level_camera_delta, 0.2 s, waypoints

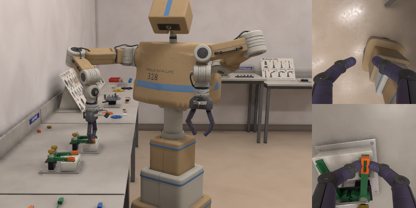R -301 539 1823, 0 100 0, -15 0 -99, 8, tips 0 -11 145, 0 14 145. L 180 412 1511, 0 100 1, -95 0 32, 27, tips 0 22 146, 0 -22 146. Base. Camera 602, 0 20 98, 100 -1 0

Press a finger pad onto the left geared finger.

R500501500500500500492t500527485i500463478 L500500501500500500501t500501500i500500500 B500500500
